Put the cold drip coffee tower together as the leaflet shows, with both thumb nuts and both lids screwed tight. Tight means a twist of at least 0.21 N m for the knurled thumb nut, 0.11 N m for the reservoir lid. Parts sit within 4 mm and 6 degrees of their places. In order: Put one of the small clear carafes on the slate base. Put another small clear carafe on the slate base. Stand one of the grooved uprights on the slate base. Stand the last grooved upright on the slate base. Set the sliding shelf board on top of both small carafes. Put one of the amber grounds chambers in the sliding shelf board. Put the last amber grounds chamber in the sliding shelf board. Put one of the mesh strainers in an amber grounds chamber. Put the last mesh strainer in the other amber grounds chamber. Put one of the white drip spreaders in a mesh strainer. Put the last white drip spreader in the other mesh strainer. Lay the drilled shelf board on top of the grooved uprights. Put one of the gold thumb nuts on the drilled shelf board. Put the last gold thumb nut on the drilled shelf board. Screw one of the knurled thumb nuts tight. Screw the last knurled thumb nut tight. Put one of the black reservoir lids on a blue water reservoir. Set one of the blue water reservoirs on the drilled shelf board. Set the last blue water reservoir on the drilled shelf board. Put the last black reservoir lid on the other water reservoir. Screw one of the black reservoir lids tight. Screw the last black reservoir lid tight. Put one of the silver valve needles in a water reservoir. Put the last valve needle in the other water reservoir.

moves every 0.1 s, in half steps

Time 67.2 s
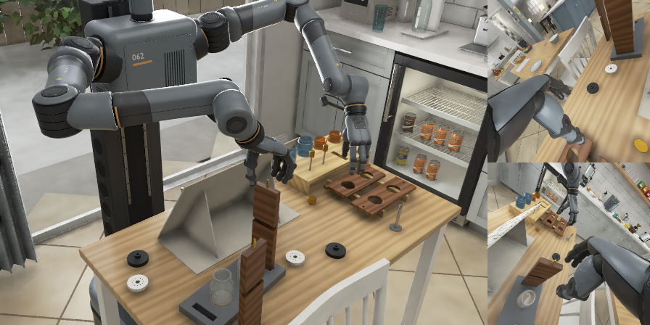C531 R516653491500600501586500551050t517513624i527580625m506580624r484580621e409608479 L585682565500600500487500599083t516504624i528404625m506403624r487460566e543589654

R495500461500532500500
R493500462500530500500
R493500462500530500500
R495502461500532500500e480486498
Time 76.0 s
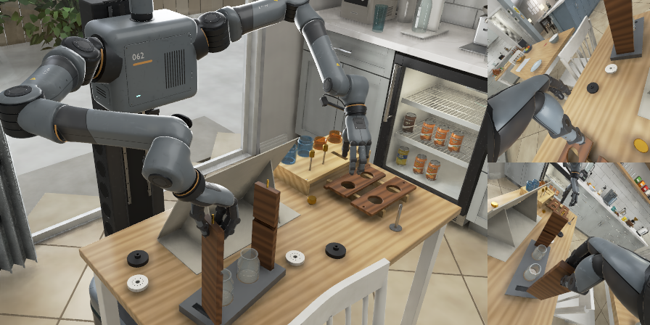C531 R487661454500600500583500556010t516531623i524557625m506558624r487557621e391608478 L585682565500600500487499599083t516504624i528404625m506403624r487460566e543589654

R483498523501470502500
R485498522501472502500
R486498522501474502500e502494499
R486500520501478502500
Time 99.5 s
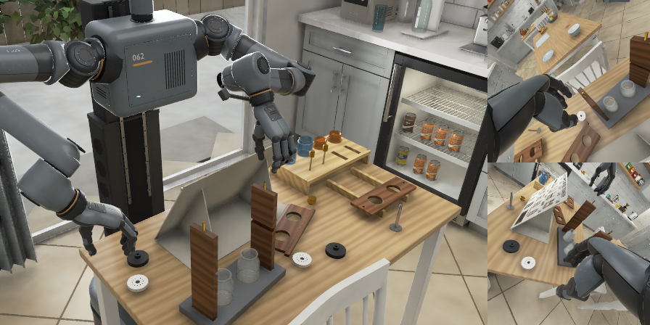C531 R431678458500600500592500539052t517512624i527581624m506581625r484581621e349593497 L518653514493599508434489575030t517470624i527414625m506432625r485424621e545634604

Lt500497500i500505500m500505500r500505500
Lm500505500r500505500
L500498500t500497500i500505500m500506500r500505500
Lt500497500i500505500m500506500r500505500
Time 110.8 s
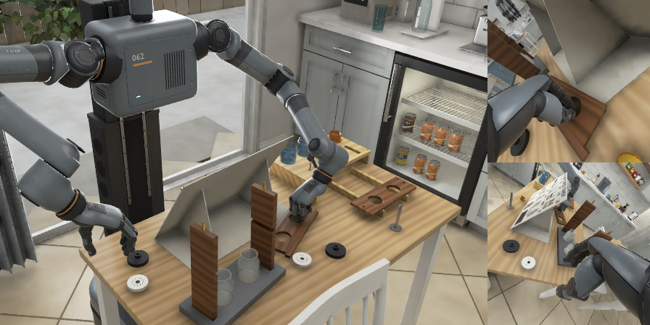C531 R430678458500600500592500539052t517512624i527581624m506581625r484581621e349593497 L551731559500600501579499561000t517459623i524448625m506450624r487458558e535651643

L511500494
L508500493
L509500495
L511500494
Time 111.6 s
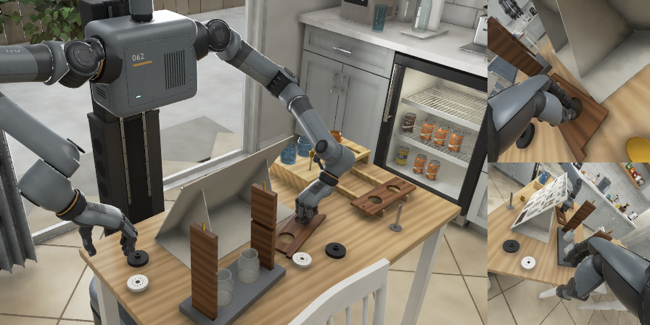C531 R430678458500600500592500539052t517512624i527581624m506581625r484581621e349593497 L556731556500600501579499561000t517459623i524448625m506450624r487458558e536651639

L509500495
L511500494
L511500494
L511500494
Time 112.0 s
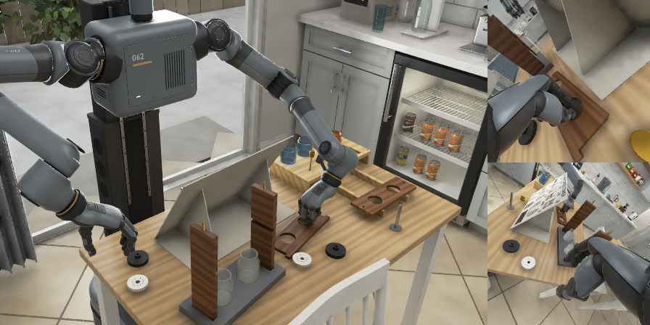C531 R430678458500600500592500539052t517512624i527581624m506581625r484581621e349593497 L558731555500600501579499561000t517459623i524448625m506450624r487458558e536651637

L511500494
L511502494
L510500492
L510500492
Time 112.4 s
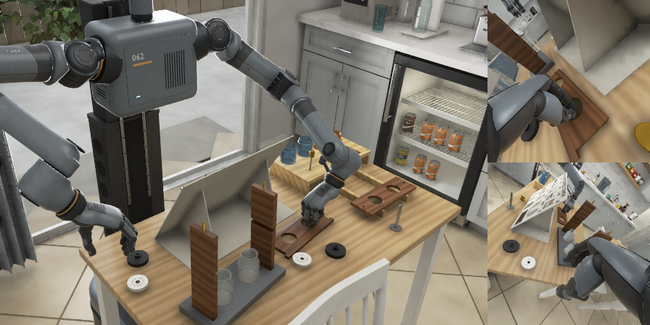C531 R430678458500600500592500539052t517512624i527581624m506581625r484581621e349593497 L560731553500600501579499561000t517459623i524448625m506450624r487458558e537651634

L509500495
L507500495
L505498496
L503500497
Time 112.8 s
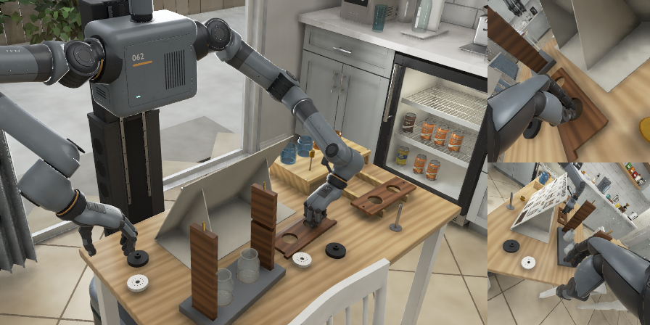C531 R430678458500600500592500539052t517512624i527581624m506581625r484581621e349593497 L561731552500600501579499561000t517459623i524448625m506450624r487458558e537651633

L501500497
hold
L500500500
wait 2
L500496500
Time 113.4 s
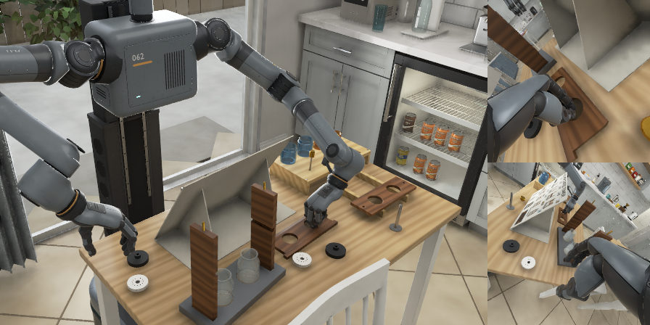C531 R430678458500600500592500539052t517512624i527581624m506581625r484581621e349593497 L562731552500600501579499561000t517459623i524448625m506450624r487458558e537651632

L498492501
L496486501
L496482501
L498482501
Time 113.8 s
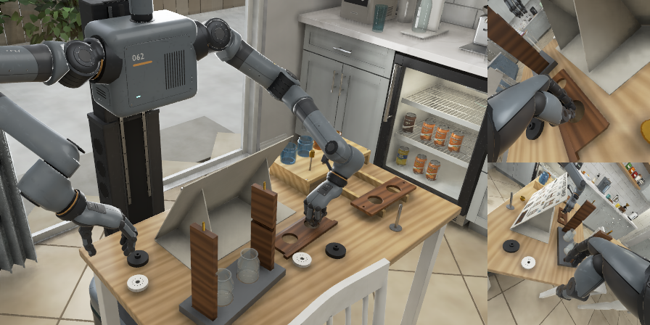C531 R430678458500600500592500539052t517512624i527581624m506581625r484581621e349593497 L561728552501600501579499561000t517459623i524448625m506450624r487458558e537650634

L497486499
L497492499
hold
hold
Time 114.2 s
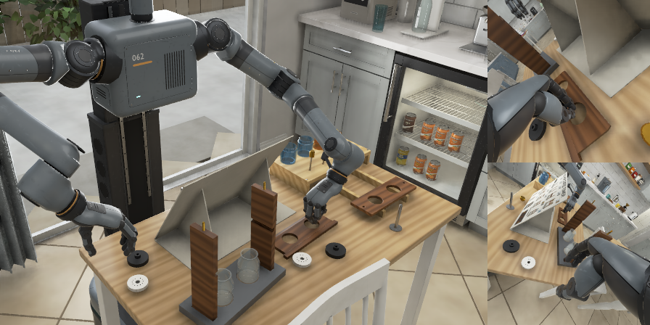C531 R430678458500600500592500539052t517512624i527581624m506581625r484581621e349593497 L561726552500600501579499561000t517459623i524448625m506450624r487458558e538650635

L499500496t501496499i500503499
L495498493498498501500t500506501i501493502m500491502r500500502
L488498491498496501500t500526502i502475503m500471503r500501505
L483498489500494500500t500535501i503463501m500460501r500502508
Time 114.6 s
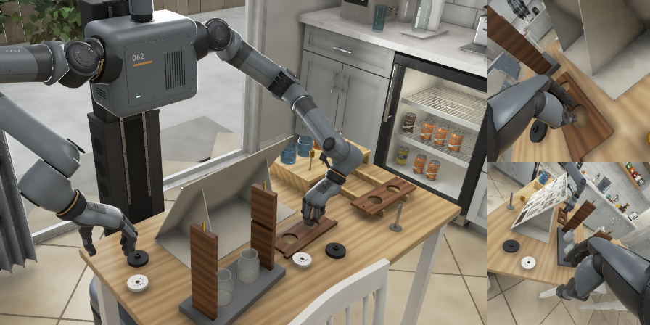C531 R430678458500600500592500539052t517512624i527581624m506581625r484581621e349593497 L559726550500600500578500563024t517473625i525433627m506432627r487459561e537650635

L480498486500494500500t500533499i503467498m500470499
L479500484500492500500t500520498m500482498
L478500485500492500500
L478500485500492500500r500500501
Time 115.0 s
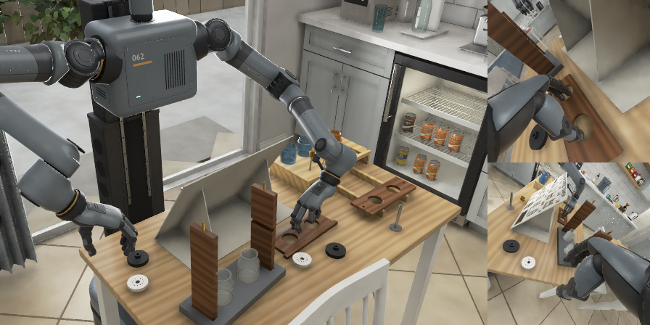C531 R430678458500600500592500539052t517512624i527581624m506581625r484581621e349593497 L555726547500600500574500567075t517499624i528407625m506407625r487460566e537651635

L482500485500494500500
L482500485498494501500
L485504486498494501500
L488506491500496500500
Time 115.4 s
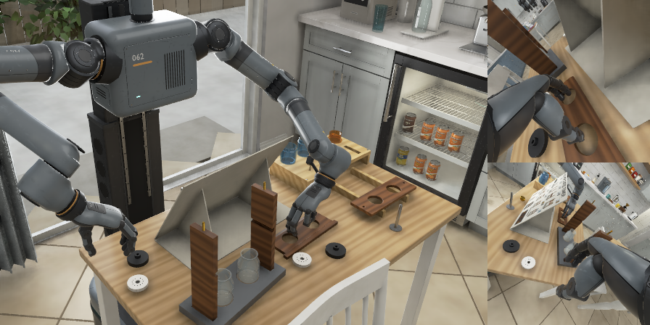C531 R430678458500600500592500539052t517512624i527581624m506581625r484581621e349593497 L551726544500600500571500570077t517500623i528407625m506407625r487460567e536653636

L494506496
L498506501
hold
L500502500
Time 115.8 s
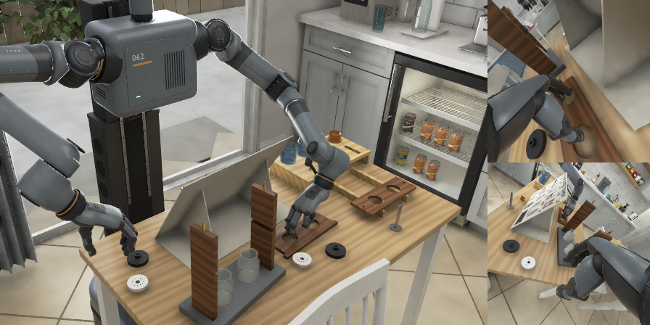C531 R430678458500600500592500539052t517512624i527581624m506581625r484581621e349593497 L551727544500600500571500571077t517500623i528407625m506407625r487460567e535653635

hold
L500500500
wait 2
L500502500
L500504500
L497506499
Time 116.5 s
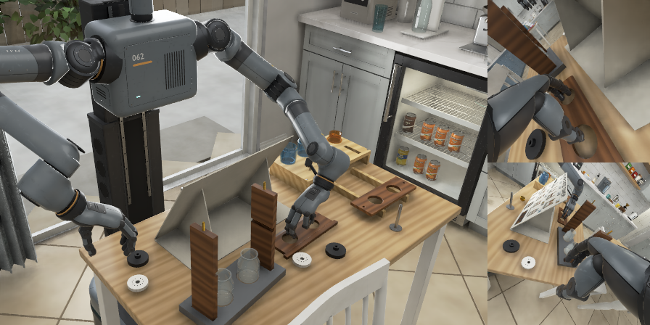C531 R430678458500600500592500539052t517512624i527581624m506581625r484581621e349593497 L551728544500600500571500571077t517500623i528407625m506407625r487460567e535653635

L497508499
L498510501
L501508502
L500506500
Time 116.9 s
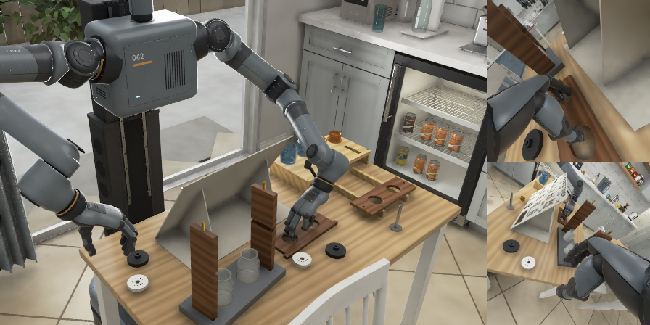C531 R430678458500600500592500539052t517512624i527581624m506581625r484581621e349593497 L550730544500600500571500571077t517500623i528407625m506407625r487460567e535654634

L500504500
L502504499
L502504499
L500504500
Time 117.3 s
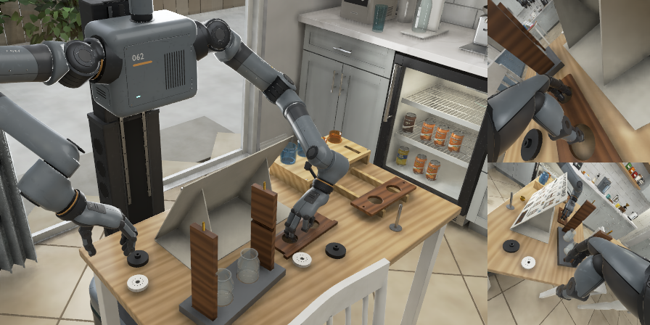C531 R430678458500600500592500539052t517512624i527581624m506581625r484581621e349593497 L550731544500600500571500570077t517500623i528407625m506407625r487460567e534654634

L500504500
L500504500
L500504500
L500500500
hold
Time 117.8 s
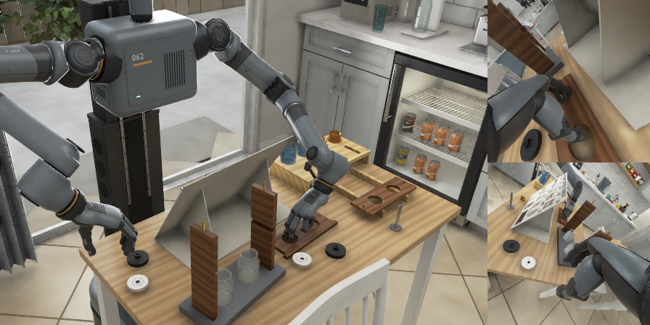C531 R430678458500600500592500539052t517512624i527581624m506581625r484581621e349593497 L550731544500600500571500570076t517500623i528407625m506407624r487460567e534655634

hold
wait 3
Lt500497500i500502500m500502500
Lt500494500i500505500m500505500
Lt500494500
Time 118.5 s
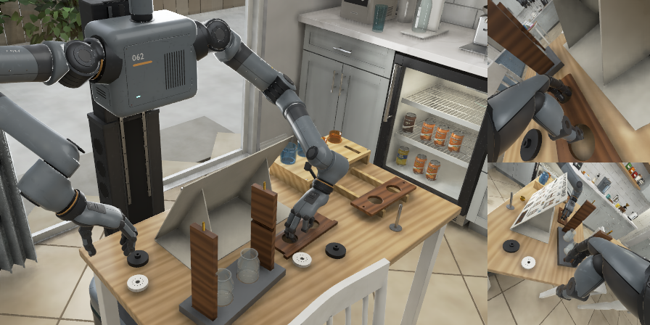C531 R430678458500600500592500539052t517512624i527581624m506581625r484581621e349593497 L550731543500600500571500571070t517496623i528410625m506409624r487460567e534655634

Lt500494500i500505500m500505500
Lt500495500i500505500m500505500
Lt500495500i500505500m500505500
Lt500495500i500505500m500505500
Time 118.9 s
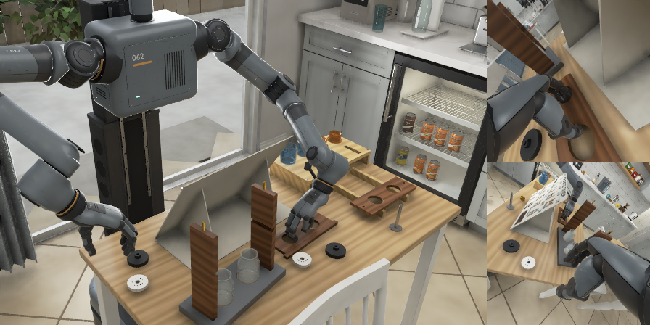C531 R430678458500600500592500539052t517512624i527581624m506581625r484581621e349593497 L550731543500600500571500571058t517490623i527416625m506415624r487460567e534655634

Lt500496500i500505500m500505500
Lt500501500i500505500m500505500
Li500499500m500501500
Lt500494500i500501500m500501500r500500499
Lt501487500i500503500m500503500r500500497
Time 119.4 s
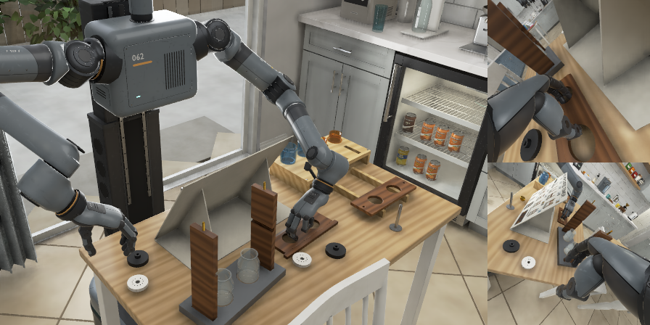C531 R430678458500600500592500538052t517512624i527581624m506581625r484581621e349593497 L550731543500600500571500571056t517491623i527418625m506418625r487460567e534655634

Lt501483499i499507500m500506499
Lr500500497
Lt501485498i499509499m500508498r500500497
Lr500500497
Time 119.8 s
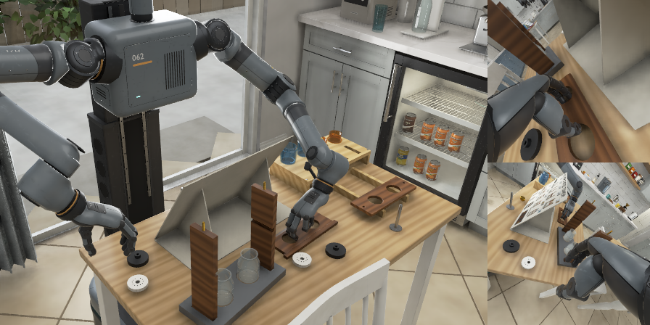C531 R430678458500600500592500539052t517512624i527581624m506581625r484581621e349593497 L550731544500600500571500571053t517488624i527418625m506418624r487460563e534655634

Lm500507499r500500497
Lr500500497
hold
Lr500499498
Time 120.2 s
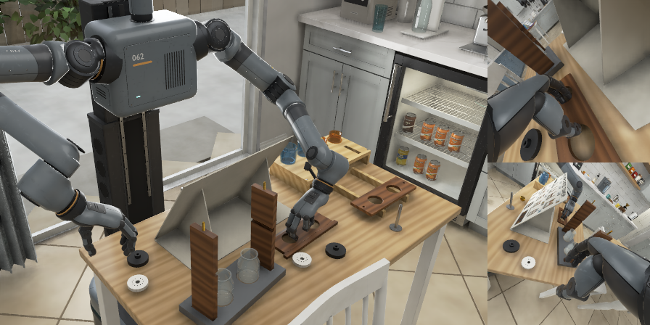C531 R430678458500600500592500539052t517512624i527581624m506581625r484581621e349593497 L550731544500600500571500571053t517488624i527419625m506418624r487460559e534655634

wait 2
L500498500r500499499
L501496502
L501494502
L500490500r500499499
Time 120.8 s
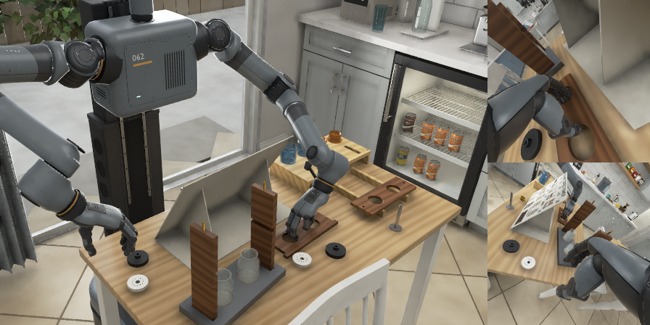C531 R430678458500600500592500539052t517512624i527581624m506581625r484581621e349593497 L550731544500600500571500571053t517488624i527419625m506418624r487458557e535654634

L500488500
L500488500
L500488500
L500490500
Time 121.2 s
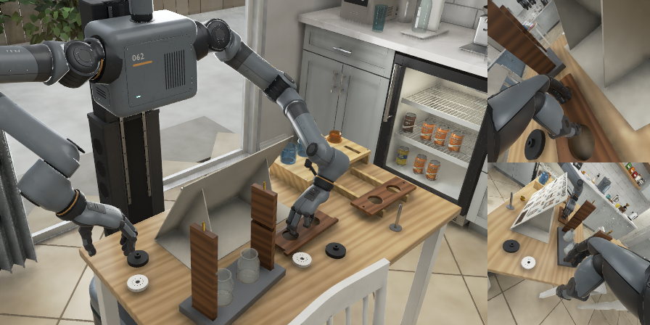C531 R430678458500600500592500538052t517512624i527581624m506581625r484581621e349593497 L551728544500600500571500571053t517488624i527419625m506418624r486457556e535654635

hold
hold
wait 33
Lt502484499
hold
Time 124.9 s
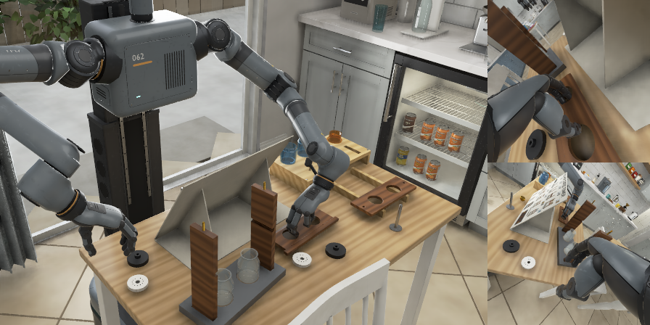C531 R430678458500600500592500539052t517512624i527581624m506581625r484581621e349593497 L551728544500600500571500571053t517488624i527419625m506418624r486457556e535653635

R501496502 L500496500
R503490503 L501492497
R506482504500498500500 L503486497
R511474507 L505478496
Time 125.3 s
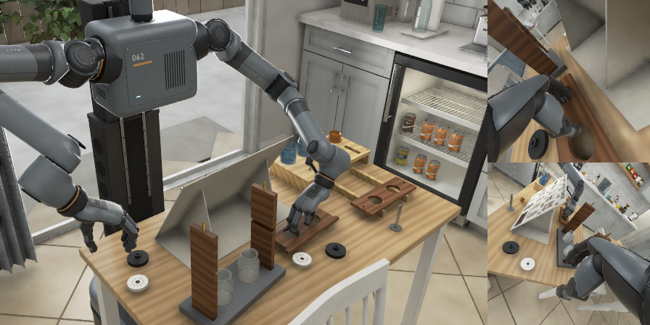C531 R431676459500600500592500539052t517512624i527581624m506581625r484581621e349592498 L551726543500600500571500571053t517488624i527419625m506418624r486457556e535653635

R514464510500496500500 L507470495
R515454514500494500500 L510464492
R517442517500494500500 L512456492
R517430519500494500500 L516448490498500501500
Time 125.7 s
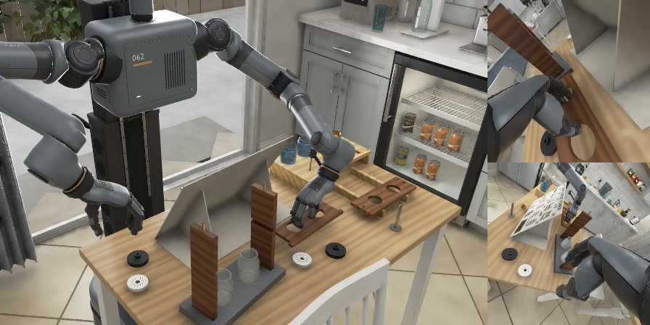C531 R435665462500600500590500543052t517512624i527581624m506581625r484581621e349589499 L553717541500600500571500571053t517488624i527419625m506418624r486457556e537651635

R522422522500492500500 L516444490497500503500
R530420525502492499500 L515438488494500506500
R539418527502492499500 L514434486491500510500
R544424529503492497500 L511434488488498513500
